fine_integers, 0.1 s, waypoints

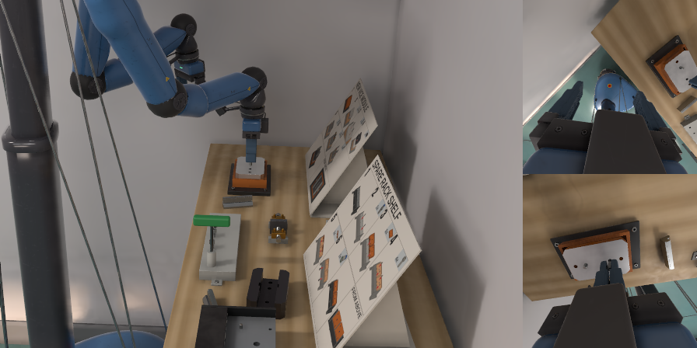R 449 124 946, 0 0 -100, -16 -99 0, 7. L 296 334 1051, 12 6 -99, 48 -88 0, 94. Base. Camera 205 -1689 1700, 14 90 -40, 99 -13 4
44925,12449,94631,31298,-2465,76,674,29580,33353,105059,-30090,-7682,-1993,9400,0,0,0

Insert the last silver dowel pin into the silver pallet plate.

44928,12475,94426,31320,-2458,-68,0,29513,33342,105068,-30129,-7463,-2002,9400,-21,-36,-4
